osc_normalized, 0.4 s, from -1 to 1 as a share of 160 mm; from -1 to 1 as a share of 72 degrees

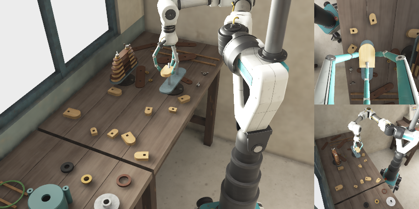R 214 -502 160, 1 1 -100, 40 -92 -1, 53, tips 0 -33 199, 30 18 199, -27 16 199. Base. Camera 481 841 1051, -12 -77 -63, -98 17 -3

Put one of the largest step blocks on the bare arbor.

[-0.005, 0.006, -0.352, -0.003, -0.003, 0.000, 0.57, 0.000, 0.000, 0.000, 0.000, 0.000, 0.000, 0.000, 0.000, 0.000, 0.000, 0.000, 0.000]
